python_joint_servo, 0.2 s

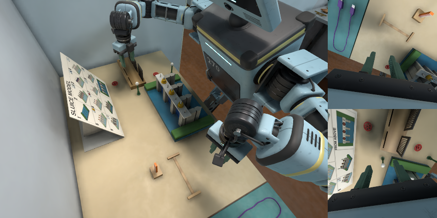R joints 113 58 -76 112 -87 101 -64, 463 -297 204, 0 0 -100, -89 -46 0, 55. L joints 119 73 -76 129 102 -103 -108, 366 327 233, -1 0 -100, 26 -97 0, 36. Torso joints 420. Base. Camera 628 442 757, -28 -54 -79, -90 44 1
right.servo_j([1.968, 1.018, -1.331, 1.947, -1.518, 1.768, -1.113])
right.gripper.move(0.055)
left.servo_j([2.070, 1.282, -1.324, 2.258, 1.786, -1.794, -1.879])
left.gripper.move(0.036)
torso.move(0.420)
base.move(0.000, 0.000, 0.000)

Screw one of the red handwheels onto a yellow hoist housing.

right.servo_j([1.980, 1.014, -1.353, 1.840, -1.540, 1.760, -1.522])
left.servo_j([2.069, 1.282, -1.325, 2.258, 1.785, -1.793, -1.880])
